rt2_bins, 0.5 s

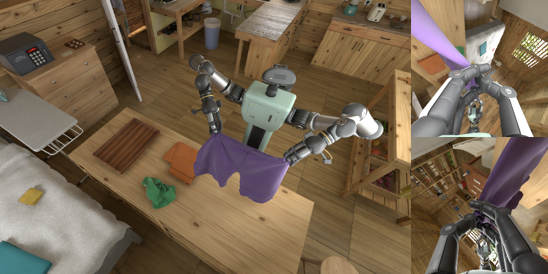R 585 -113 623, 52 62 -58, -71 -6 -70, 0, tips 0 -4 143, 23 -9 142, 0 11 150, -23 -7 142. L 556 221 623, 62 -52 -58, 71 6 70, 0, tips 0 -1 141, 23 10 141, 0 -14 151, -23 10 141. Base. Camera 1094 117 1312, -53 -29 -80, -51 86 2

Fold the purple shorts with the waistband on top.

0 128 128 128 128 128 128 255 128 128 128 128 128 128 128 128 128 128 128 128 128 128 128 128 128 128 255 128 128 128 128 128 128 128 128 128 128 128 128 128 128 128
